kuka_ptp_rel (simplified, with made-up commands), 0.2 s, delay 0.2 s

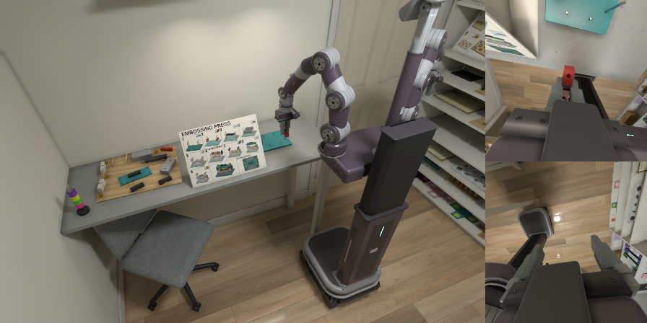R joints 59 11 -1 117 0 52 -59, 230 -470 274, 0 0 -100, 0 -100 0, 94. L joints 25 1 20 122 -1 37 -24, 313 309 204, -1 0 -100, 1 -100 0, 17. Torso joints 846. Base. Camera -844 904 1094, 73 -22 -65, -33 -94 -5

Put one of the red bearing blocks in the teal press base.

L: PTP_REL {A1 -3.92, A2 4.25, A3 -0.53, A4 -4.72, A5 0.02, A6 1.00, A7 3.90}
L: GRIP(0.0)
